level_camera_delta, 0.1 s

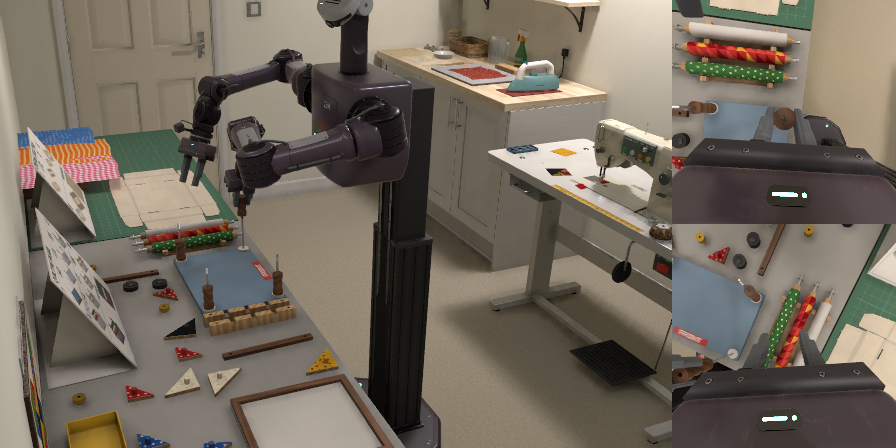R -430 785 2067, -25 91 -34, -79 0 61, 43. L -266 822 1996, -20 89 41, 91 1 42, 26. Base. Camera 997, 1 41 91, 100 -1 0

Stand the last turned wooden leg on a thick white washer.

R500500500 L500503500500500500474 B500500500
